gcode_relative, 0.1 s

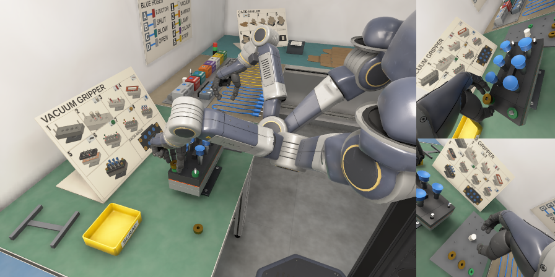R 490 -248 993, 1 0 -100, 98 21 1, 32, tips 15 23 124, 24 70 125, 7 70 126, -10 40 66, -21 39 60. L 515 95 935, 0 1 -100, -82 57 0, 36, tips 15 -21 124, 24 -72 126, 7 -72 126, -10 -40 66, -22 -39 59. Base. Camera 210 572 1411, 32 -75 -57, -92 -40 0

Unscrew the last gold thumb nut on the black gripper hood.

T1 G91 G1 X0.1 Y0.4 Z0.1 A0.0 B0.0 C0.0 S32.3
T2 G91 G1 X-0.3 Y0.1 Z-0.7 A-0.1 B0.3 C-0.6 S36.2
